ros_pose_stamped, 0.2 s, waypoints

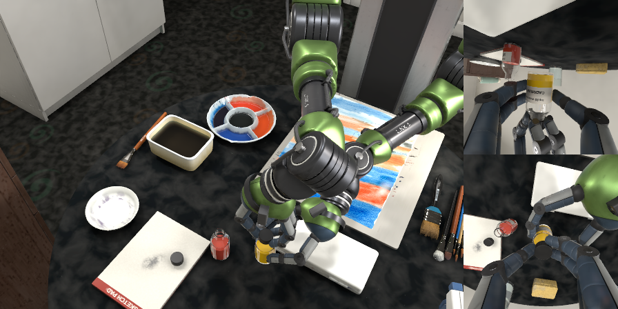R 659 -4 142, 0 0 -100, -28 96 0, 15, tips 0 -15 145, 12 15 145, -12 19 146. L 656 5 97, 77 -54 -34, 57 82 -1, 31, tips 0 22 143, 12 -26 147, -12 -26 147. Camera 1043 170 835, -56 -36 -75, -54 84 0
right_pose: {position: {x: 0.6590, y: -0.0038, z: 0.1416}, orientation: {x: 0.142, y: -0.990, z: 0.000, w: 0.002}}
right_gripper: {position: 0.0147}
right_thumb: {thumb_x: 0.0000, thumb_y: -0.0146, thumb_z: 0.1446}
right_index: {index_x: 0.0115, index_y: 0.0152, index_z: 0.1451}
right_middle: {middle_x: -0.0115, middle_y: 0.0191, middle_z: 0.1457}
left_pose: {position: {x: 0.6564, y: 0.0050, z: 0.0969}, orientation: {x: 0.245, y: 0.782, z: -0.175, w: 0.546}}
left_gripper: {position: 0.0310}
left_thumb: {thumb_x: 0.0000, thumb_y: 0.0223, thumb_z: 0.1429}
left_index: {index_x: 0.0115, index_y: -0.0260, index_z: 0.1470}
left_middle: {middle_x: -0.0115, middle_y: -0.0257, middle_z: 0.1470}

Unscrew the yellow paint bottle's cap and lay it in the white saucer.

right_pose: {position: {x: 0.6602, y: -0.0032, z: 0.1427}, orientation: {x: 0.190, y: -0.982, z: -0.001, w: -0.001}}
right_gripper: {position: 0.0000}
right_thumb: {thumb_x: 0.0000, thumb_y: 0.0179, thumb_z: 0.1248}
right_index: {index_x: 0.0115, index_y: -0.0110, index_z: 0.1319}
right_middle: {middle_x: -0.0115, middle_y: -0.0120, middle_z: 0.1302}
left_pose: {position: {x: 0.6552, y: 0.0045, z: 0.0968}, orientation: {x: 0.252, y: 0.780, z: -0.177, w: 0.545}}
left_gripper: {position: 0.0163}
left_thumb: {thumb_x: 0.0000, thumb_y: -0.0097, thumb_z: 0.1278}
left_index: {index_x: 0.0115, index_y: 0.0069, index_z: 0.1321}
left_middle: {middle_x: -0.0115, middle_y: 0.0062, middle_z: 0.1321}
